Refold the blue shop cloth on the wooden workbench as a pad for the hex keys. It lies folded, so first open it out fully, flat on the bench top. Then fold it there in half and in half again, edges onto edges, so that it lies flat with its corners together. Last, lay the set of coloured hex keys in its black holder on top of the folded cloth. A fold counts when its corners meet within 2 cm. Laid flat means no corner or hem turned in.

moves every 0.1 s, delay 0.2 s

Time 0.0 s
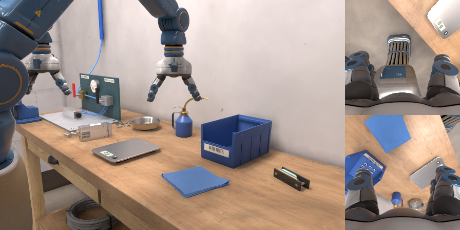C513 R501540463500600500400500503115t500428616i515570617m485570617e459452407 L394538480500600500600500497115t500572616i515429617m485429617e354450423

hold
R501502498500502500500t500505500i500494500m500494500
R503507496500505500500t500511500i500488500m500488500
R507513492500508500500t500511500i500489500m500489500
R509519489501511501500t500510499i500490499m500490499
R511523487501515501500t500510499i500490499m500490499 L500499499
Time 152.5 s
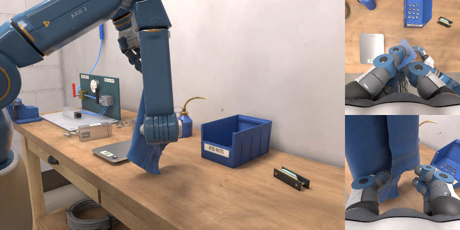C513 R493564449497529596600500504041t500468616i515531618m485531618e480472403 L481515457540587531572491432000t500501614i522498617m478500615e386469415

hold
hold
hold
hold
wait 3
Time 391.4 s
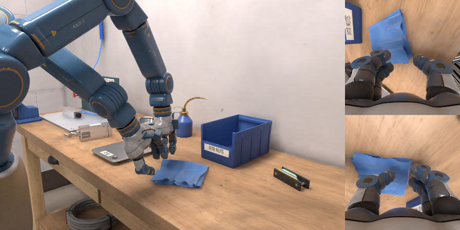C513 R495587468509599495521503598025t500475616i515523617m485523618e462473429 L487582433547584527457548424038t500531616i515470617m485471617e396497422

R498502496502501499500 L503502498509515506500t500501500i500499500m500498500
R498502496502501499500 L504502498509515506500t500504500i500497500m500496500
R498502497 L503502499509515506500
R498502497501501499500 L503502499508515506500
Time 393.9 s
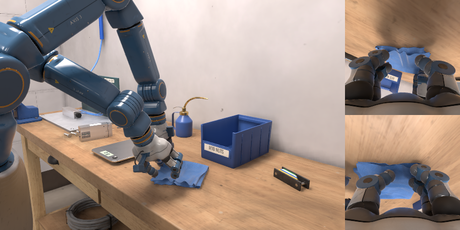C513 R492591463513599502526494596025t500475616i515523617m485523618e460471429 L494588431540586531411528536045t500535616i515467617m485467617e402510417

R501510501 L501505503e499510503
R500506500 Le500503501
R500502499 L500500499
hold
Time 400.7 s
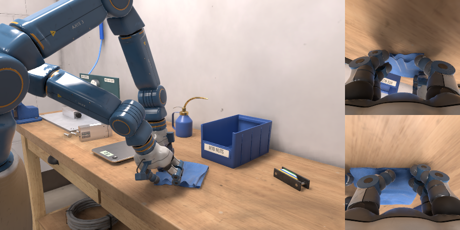C513 R492596463513599502526495597025t500476616i515523617m485523618e461475432 L495594433540586531411528536043t500533615i515467617m485467617e401519419

Lt500503501
L498502501t500504501
Lt500505501
L499502501
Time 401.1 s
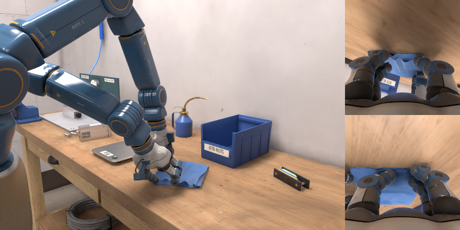C513 R492596463513599502526495597025t500476616i515523617m485523618e461475432 L494594433540586531411528536042t500532615i515467617m485467617e400518420

Lt500506501
hold
Lt500506502
L498502502t500507502
L497502502
L497503503
L496503503
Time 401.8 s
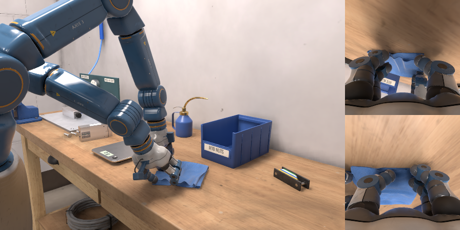C513 R492595463513599502526495597025t500476616i515523617m485523618e461475432 L493594434540586531411528536044t500534616i515467617m485467617e400518421

L496503503
Rt500498501 L497503503t500506501
L498503502t500507501
hold
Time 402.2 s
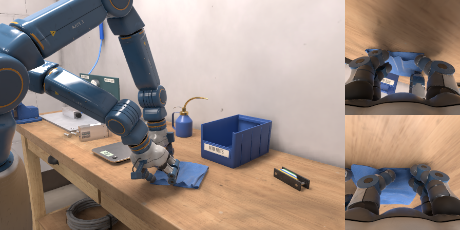C513 R492595463513599502526495597025t500476616i515523617m485523618e461475432 L492594434540586531411528536044t500534616i515467617m485467617e399517422

hold
R500495500
R500488500t500502500i500497500m500497500
R502486500500502501500t500506500i500495500m500495500
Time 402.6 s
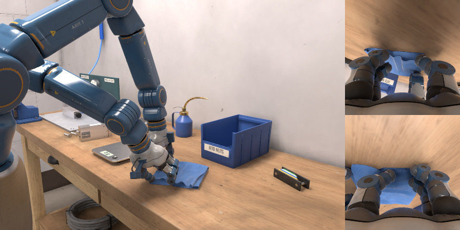C513 R492595463513599502526495597026t500475616i515523617m485523618e461474431 L491594435540586531411528536045t500535616i515467617m485467617e399516423

R504487499500506501500i500495500m500495500
R507492499500510502500t500504498i500497499m500497499
R509496499500514503500t500510495i500492496m500492496
R510497499500517504500t500503499i500498499m500498499
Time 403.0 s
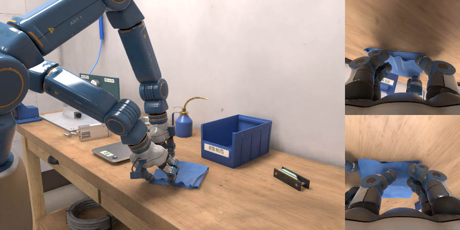C513 R494589463512599501534495594016t500480616i515519617m485519618e461471428 L491594435540586531411528536045t500535616i515467617m485467617e399516423

R510497499501518504500t500505498i500496498m500495498 Lt500505501
R511497498501518504500t500507496i500494497m500494497
R511497499500517504500
R511497499500517504500t500504498i500496499
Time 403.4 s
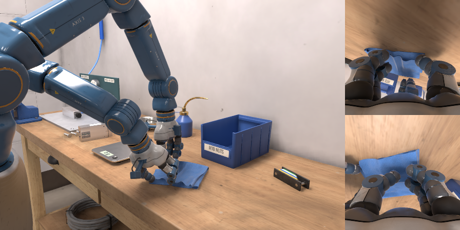C513 R498588462506600499558497581005t500487613i515514615m485514615e464473427 L491594435540586531411528536045t500535616i515467617m485467617e399516423

R511497498501517504500t500493504i500506503m500505503
R512497498500518504500t500492505i500506504m500506504
R511497498500518504500
R510499495500517504500
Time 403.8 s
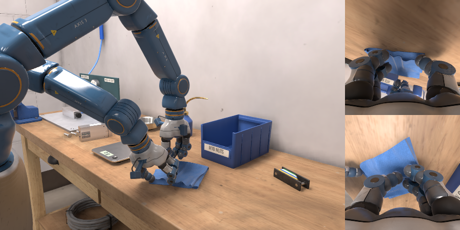C513 R503587461499600499578502562006t500486614i515514616m485514616e467475425 L491594435540586531411528536045t500535616i515467617m485467617e399516423

R510501491500517504500t500498501
R510501489501518504500
R509501490501518504500 Lt500504501
R509501490500517504500
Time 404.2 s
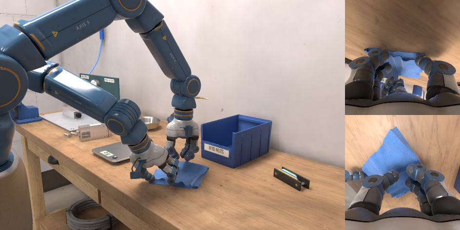C513 R508587458492600501592507539012t500482616i515516617m485516617e471477423 L491594435540586531411528536045t500535616i515467617m485467617e399516423

R510501489500517504500
R510501489500517504500
R509501489500518504500
R509501490501518504500
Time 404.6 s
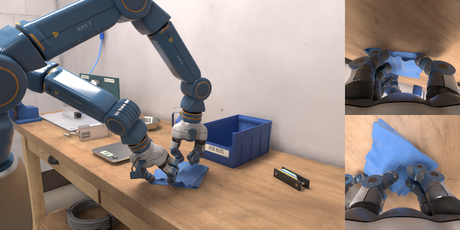C513 R512587453487599504598513513012t500482616i515516617m485516617e474478421 L491594435540586531411528536045t500535616i515467617m485467617e399516423

R509501489501517504500
R508502487500517504500
R507502486500518504500
R506502484500518504500
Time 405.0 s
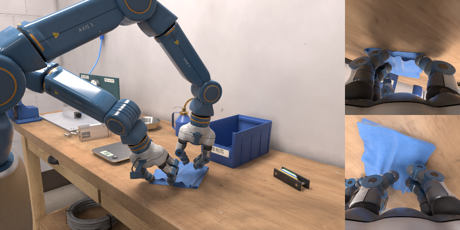C513 R516588448482598509597519486012t500482616i515516617m485516617e477480417 L491594435540586531411528536045t500535616i515467617m485467617e399516423

R505503482500517504500
R504503482501516504500
R504502485501514503500
R502502489500510502500
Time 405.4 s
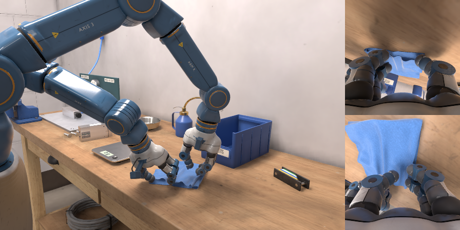C513 R518589440479597514588525460012t500482616i515516617m485516617e480480413 L491594435540586531411528536045t500535616i515467617m485467617e399516423

R501502493500507502500 Lt500504501
R501501497
hold
hold
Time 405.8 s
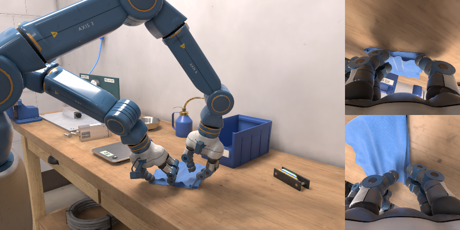C513 R519590437478596517583527451012t500482616i515516617m485516617e481480411 L491594435540586531411528536045t500535616i515467617m485467617e399516423

R499504500 L500503500500500499500
R498508500499500500500
R497509501
R498507501
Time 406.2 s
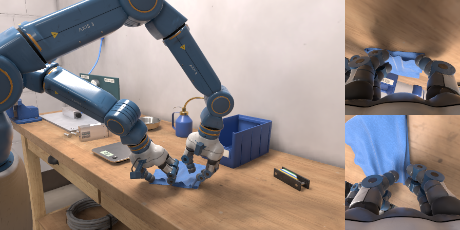C513 R518591437478596517583527451012t500482616i515516617m485516617e481481411 L491594435540586532411528536045t500535616i515467617m485467617e399516423

R499504500
hold
hold
R500501500 Lt500503501
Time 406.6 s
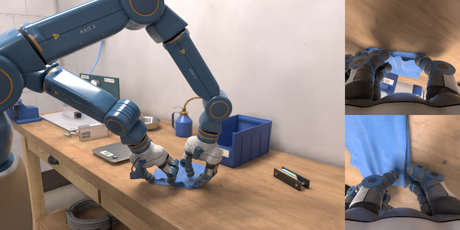C513 R517593437478596516583527450012t500482616i515516617m485516617e482482412 L491594435540586532411528536045t500535616i515467617m485467617e399516423

R500502500
R500502500
R500502500
R500502500 L500503500
R500503501
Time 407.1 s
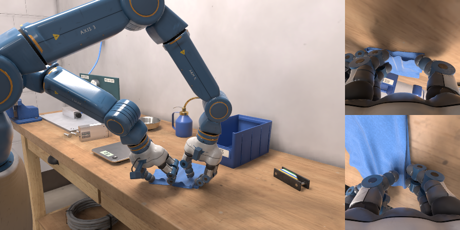C513 R517594437479596516583527450012t500482616i515516617m485516617e482483412 L491594435540586532411528536045t500534616i515467617m485467617e399516423

hold
Lt500504501
Ri500502501m500502501
hold
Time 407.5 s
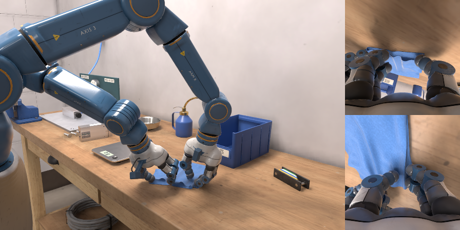C513 R517595437478596516583527450012t500482616i515516617m485516617e482483412 L491594435540586532411528536045t500534616i515467617m485467617e399516423

Ri500501500
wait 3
R500501500
R501501500
R503501499
R504500499
R503500499m499501500
